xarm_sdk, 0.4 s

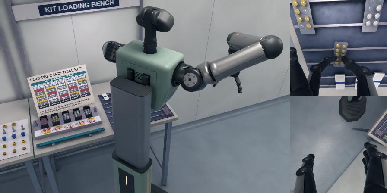R 411 -315 398, 0 0 -100, 0 100 0, 126, tips 0 -75 145, 23 74 147, 0 74 147, -23 74 147. L 491 307 33, 0 0 -100, -76 65 0, 10, tips 0 16 145, 23 -102 129, 0 -12 147, -23 -102 129. Base. Camera -956 -644 1312, 67 44 -60, 56 -83 1
right.set_servo_cartesian([411.2, -314.6, 398.5, 179.9, -0.1, 180.0])
right.set_gripper_position(850)
right.move_thumb(0.0, -75.3, 145.1)
right.move_index(23.0, 73.6, 146.7)
right.move_middle(0.0, 73.6, 146.7)
right.move_ring(-23.0, 73.6, 146.7)
left.set_servo_cartesian([491.4, 307.5, 33.0, -179.7, 0.0, -130.7])
left.set_gripper_position(68)
left.move_thumb(0.0, 16.1, 145.4)
left.move_index(23.0, -102.1, 129.4)
left.move_middle(0.0, -11.7, 147.4)
left.move_ring(-23.0, -102.1, 129.4)
base.move(0.0, 0.0, 0.0)

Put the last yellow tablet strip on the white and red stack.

right.set_servo_cartesian([411.6, -314.3, 398.5, 180.0, 0.0, 180.0])
left.set_servo_cartesian([488.2, 310.6, 54.9, -179.8, 0.0, -130.7])
left.set_gripper_position(0)
left.move_thumb(0.0, 3.1, 139.4)
left.move_index(23.0, -92.2, 137.8)
left.move_middle(0.0, 9.3, 136.4)
left.move_ring(-23.0, -92.5, 137.4)
base.move(0.2, 0.0, 0.0)
